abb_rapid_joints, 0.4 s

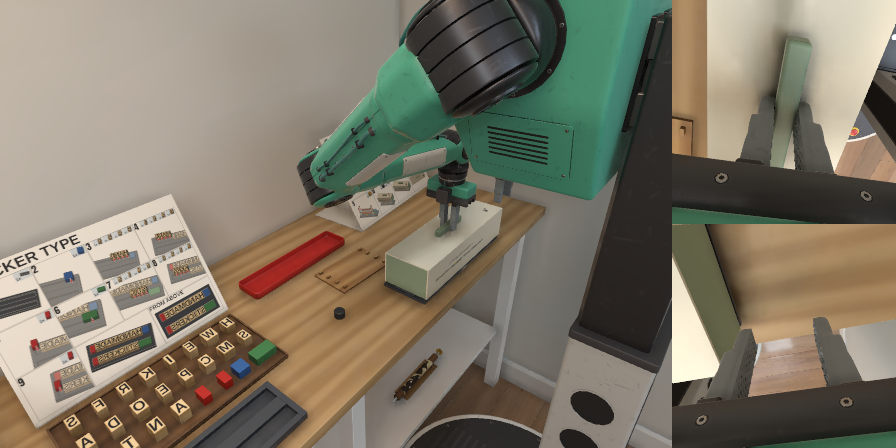R joints -32 32 15 122 35 -93 7, 285 -444 111, 1 0 -100, -2 -100 0, 46. L joints 51 -8 -100 88 52 -86 12, 315 -194 115, -1 0 -100, -100 -1 1, 16. Torso joints 851. Base. Camera -172 723 694, 61 -63 -49, -74 -67 -5
T_ROB_R: MoveAbsJ [-31.6,32.3,15.0,122.5,34.9,-92.8,6.7], vmax, fine, tool0;
T_ROB_R: g_MoveTo 46.1;
T_ROB_L: MoveAbsJ [50.8,-8.4,-100.1,88.4,51.5,-86.3,12.0], vmax, fine, tool0;
T_ROB_L: g_MoveTo 15.7;
Set_torso [851.1];
Set_base [0.0,0.0,0.0];

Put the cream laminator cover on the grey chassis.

T_ROB_R: MoveAbsJ [-31.6,32.2,15.0,122.4,34.8,-92.7,6.7], vmax, fine, tool0;
T_ROB_L: MoveAbsJ [51.0,-8.3,-99.9,88.1,51.6,-86.1,11.7], vmax, fine, tool0;
T_ROB_L: g_MoveTo 7.1;
Set_base [0.0,-0.1,0.0];
